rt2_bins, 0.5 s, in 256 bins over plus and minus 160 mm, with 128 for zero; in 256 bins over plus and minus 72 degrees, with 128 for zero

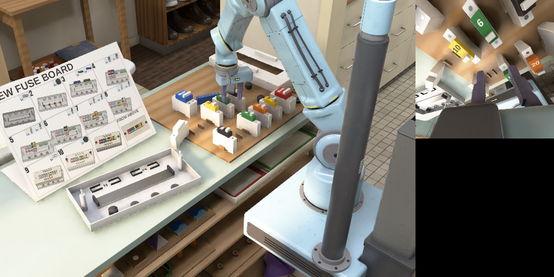R 477 -44 110, 0 1 -100, -47 -88 -1, 38. Base. Camera -423 960 948, 56 -58 -59, -72 -69 -1

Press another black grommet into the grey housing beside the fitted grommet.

0 137 37 123 127 128 122 119 128 128 128
